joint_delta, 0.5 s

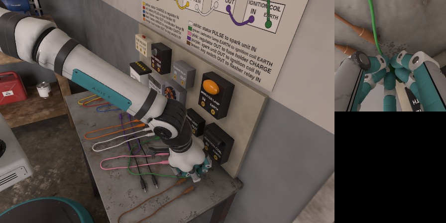R joints 52 28 92 21 41 -46, 508 -485 43, 39 -13 -91, 86 -30 42, 14, tips 0 -15 147, 14 -5 146, 9 12 147, -10 12 147, -13 -4 146. Torso joints 482. Base. Camera 145 -693 553, 59 55 -59, 71 -70 5

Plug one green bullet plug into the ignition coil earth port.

R495523461507522475498t500501499i500500500m480496490r522496490l500500500
